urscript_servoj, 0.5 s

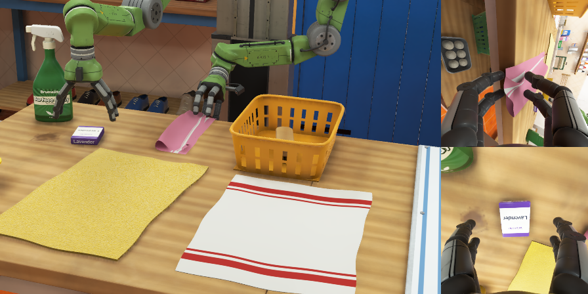R joints 7 34 18 52 133 130 23, 632 -264 72, 0 0 -100, -23 97 0, 126, tips 18 -74 146, 18 74 146, -18 74 146, -18 -74 146. L joints -73 -35 34 86 95 86 61, 367 -25 2, 86 0 -50, 50 0 86, 33, tips 18 24 146, 18 -25 146, -18 -25 146, -18 25 146. Torso joints 776. Camera 2175 548 685, -89 -26 -38, -29 96 3
servoj([0.1199, 0.5952, 0.3127, 0.9023, 2.3175, 2.2775, 0.3929]) # right
rq_move(0) # right
set_thumb([0.018, -0.074, 0.146]) # right
set_index([0.018, 0.074, 0.146]) # right
set_middle([-0.018, 0.074, 0.146]) # right
set_ring([-0.018, -0.074, 0.146]) # right
servoj([-1.2740, -0.6191, 0.5861, 1.5035, 1.6535, 1.5063, 1.0693]) # left
rq_move(188) # left
set_thumb([0.018, 0.024, 0.146]) # left
set_index([0.018, -0.025, 0.146]) # left
set_middle([-0.018, -0.025, 0.146]) # left
set_ring([-0.018, 0.025, 0.146]) # left
set_torso([0.776])

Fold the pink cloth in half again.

set_index([0.018, 0.073, 0.147]) # right
set_ring([-0.018, -0.073, 0.146]) # right
servoj([-1.2932, -0.6216, 0.5917, 1.5066, 1.6443, 1.5322, 1.0636]) # left
rq_move(217) # left
set_thumb([0.018, 0.016, 0.146]) # left
set_index([0.018, -0.018, 0.146]) # left
set_middle([-0.018, -0.018, 0.146]) # left
set_ring([-0.018, 0.018, 0.146]) # left
